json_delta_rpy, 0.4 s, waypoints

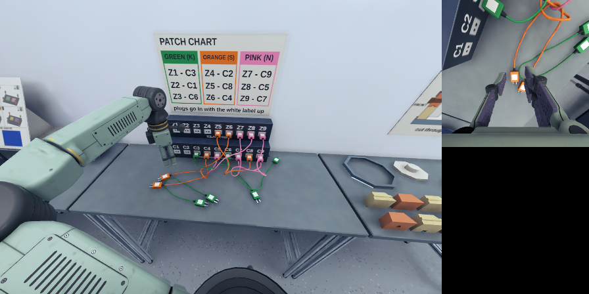R 589 354 952, 0 -1 -100, -72 -70 1, 36. Base. Camera 238 26 1359, 75 23 -62, 30 -95 0

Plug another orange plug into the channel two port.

{"arm": {"position": {"x": -12.2, "y": 22.4, "z": -25.0}, "rotation": {"roll": 0.4, "pitch": 0.2, "yaw": 0.6}}, "base": {"forward": 0.3, "left": 0.1, "turn_left": 0.0}}
